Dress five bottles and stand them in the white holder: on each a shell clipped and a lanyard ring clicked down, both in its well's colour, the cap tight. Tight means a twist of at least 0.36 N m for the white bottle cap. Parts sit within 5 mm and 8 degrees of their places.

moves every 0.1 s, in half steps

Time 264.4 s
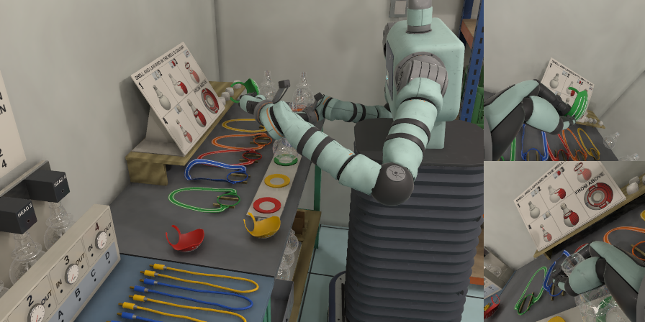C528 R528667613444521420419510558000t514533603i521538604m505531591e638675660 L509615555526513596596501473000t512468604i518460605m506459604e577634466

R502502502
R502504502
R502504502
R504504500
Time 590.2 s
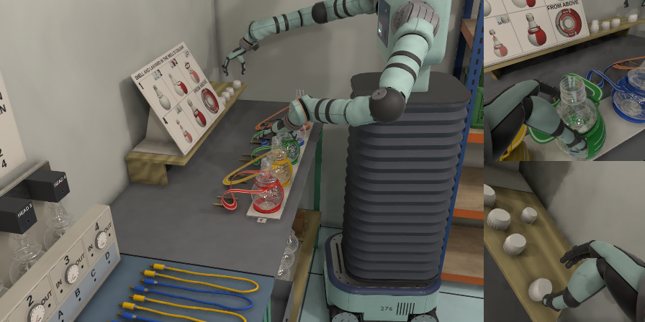C528 R490660755500600500400500502056t513505604i520574605m505574605e585602766 L533677618524583550595489472081t510499606i523421607m504371585e592618536

hold
hold
L502500498
L502504498
L502504500
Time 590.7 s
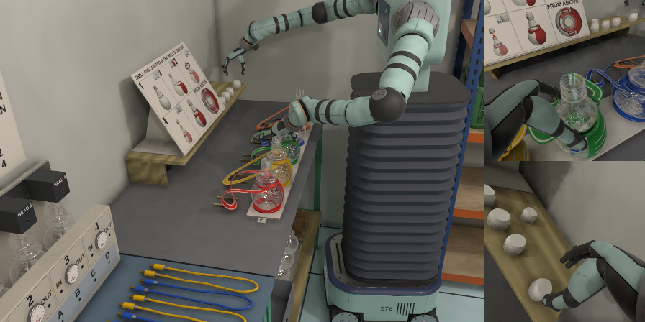C528 R490660755500600500400500502056t513505604i520574605m505574605e585602766 L533678618524583550595489472081t510499606i523421607m504371585e593618536

L502504500
L502506500
L502506500
L502506500
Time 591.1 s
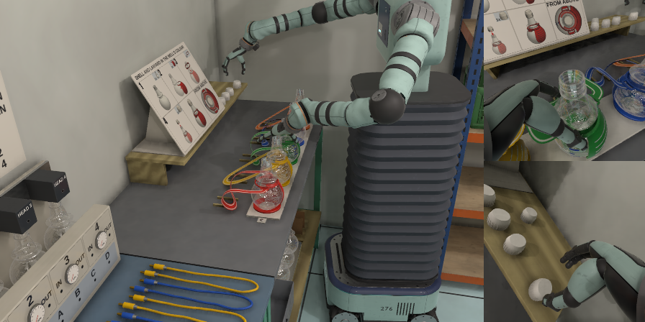C528 R490660755500600500400500502056t513505604i520574605m505574605e585602766 L533679618524583550595489472081t511499606i523421607m504371585e593619537

L502506500
hold
hold
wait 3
L504500500
